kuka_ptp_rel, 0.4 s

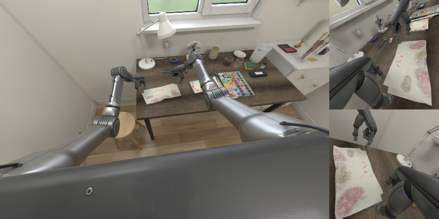R joints 47 13 51 42 -75 -47, 791 -198 58, -9 1 -100, 63 78 -5, 31, tips 18 22 148, 18 90 149, 8 52 88, -12 48 79, -25 46 71. L joints 39 2 70 27 -78 -22, 741 88 57, -13 -10 -99, -80 60 5, 31, tips 18 -22 148, 18 -89 149, 8 -51 88, -12 -48 79, -26 -46 71. Torso joints 765. Camera 126 -10 728, 51 -7 -86, -13 -99 0

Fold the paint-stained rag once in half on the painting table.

R: PTP_REL {A1 0.42, A2 -0.34, A3 -0.90, A4 -0.61, A5 -0.04, A6 -0.51}
R: GRIP(31.1)
L: PTP_REL {A1 0.66, A2 -0.05, A3 -1.37, A4 0.21, A5 -0.03, A6 -0.35}
L: GRIP(30.7)
